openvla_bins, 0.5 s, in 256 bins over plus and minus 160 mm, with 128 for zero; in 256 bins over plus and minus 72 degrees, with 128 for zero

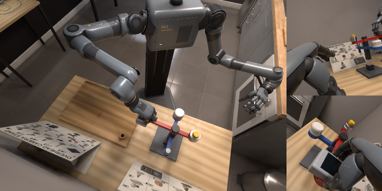R 9 96 736, -4 49 87, 91 37 -17, 50, tips 17 13 124, 26 79 125, 6 79 125, -14 43 56. L 581 48 869, -70 56 44, 29 -33 90, 96, tips 17 13 122, 29 -106 123, 6 -107 125, -18 -107 121. Base. Camera 976, 1 -51 -86

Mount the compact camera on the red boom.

128 129 128 128 128 128 141 126 102 133 129 141 130 128 141 131 128 128 128 128 128 128 128 128 128 255 128 128 128 128 128 128 128 128 128 128 128 128 128 128 128
